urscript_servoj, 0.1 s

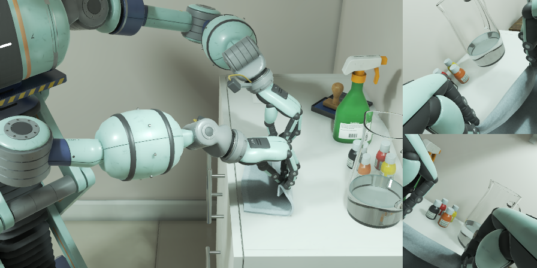R joints 78 -13 -94 60 -137 27 -132, 577 323 77, 18 39 -91, 58 70 41, 0, tips 15 39 125, 20 47 124, 4 52 127, -12 47 122. L joints 17 71 -17 121 42 -85 64, 484 433 71, -2 -1 -100, -86 -51 2, 0, tips 14 -37 125, 21 -51 126, 4 -52 126, -12 -47 122. Torso joints 341. Camera 1137 -483 765, -60 61 -52, 71 70 0
servoj([1.3539, -0.2194, -1.6324, 1.0441, -2.3851, 0.4727, -2.3100]) # right
rq_move(255) # right
set_thumb([0.015, 0.039, 0.125]) # right
set_index([0.020, 0.047, 0.124]) # right
set_middle([0.004, 0.052, 0.127]) # right
set_ring([-0.012, 0.047, 0.122]) # right
servoj([0.3032, 1.2338, -0.2919, 2.1091, 0.7355, -1.4757, 1.1234]) # left
rq_move(255) # left
set_thumb([0.014, -0.037, 0.125]) # left
set_index([0.021, -0.051, 0.126]) # left
set_middle([0.004, -0.052, 0.126]) # left
set_ring([-0.012, -0.047, 0.122]) # left
set_torso([0.341])

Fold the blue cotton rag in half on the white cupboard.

servoj([1.3865, -0.2103, -1.6389, 1.0774, -2.2676, 0.5407, -2.3671]) # right
set_thumb([0.017, 0.057, 0.118]) # right
set_index([0.019, 0.039, 0.121]) # right
set_middle([0.004, 0.045, 0.123]) # right
set_ring([-0.012, 0.048, 0.122]) # right
servoj([0.3123, 1.2340, -0.2875, 2.1215, 0.7806, -1.5096, 1.1220]) # left
set_thumb([0.016, -0.056, 0.118]) # left
set_index([0.020, -0.041, 0.122]) # left
set_middle([0.005, -0.046, 0.123]) # left
